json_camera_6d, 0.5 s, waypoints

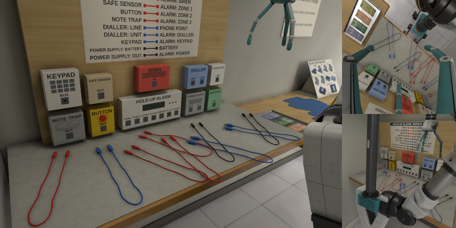R 395 -269 898, -5 92 38, -74 22 -63, 166, tips 0 -89 200, 77 45 200, -77 45 200. Base. Camera 495, 5 -92 -39
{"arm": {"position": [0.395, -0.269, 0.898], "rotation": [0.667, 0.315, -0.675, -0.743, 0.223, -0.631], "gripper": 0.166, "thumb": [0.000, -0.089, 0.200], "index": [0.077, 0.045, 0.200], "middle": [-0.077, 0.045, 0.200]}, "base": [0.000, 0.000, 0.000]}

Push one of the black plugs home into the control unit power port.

{"arm": {"position": [0.384, -0.262, 0.905], "rotation": [0.667, 0.315, -0.675, -0.743, 0.223, -0.631], "gripper": 0.126, "thumb": [0.000, -0.067, 0.200], "index": [0.059, 0.034, 0.200], "middle": [-0.059, 0.034, 0.200]}, "base": [0.000, 0.000, 0.000]}
